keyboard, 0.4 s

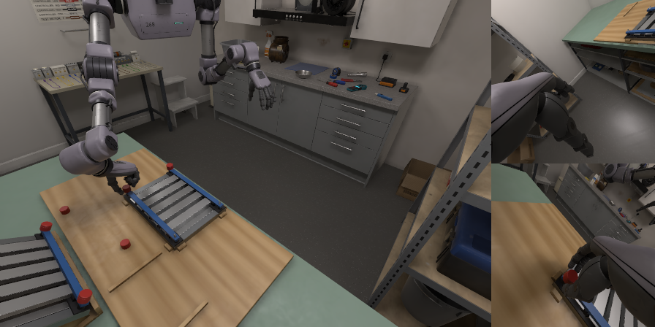R -407 566 615, 0 100 -1, 36 1 93, 31, tips 14 24 124, 23 70 125, 5 70 125, -11 40 66, -27 38 60. L 61 421 1035, 0 100 0, -56 0 83, 96, tips 15 12 123, 26 -105 124, 5 -106 125, -16 -106 122, -40 -102 103. Base. Camera 634, 1 60 80, 100 -2 0

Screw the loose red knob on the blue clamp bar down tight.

R> a1 w2 q2
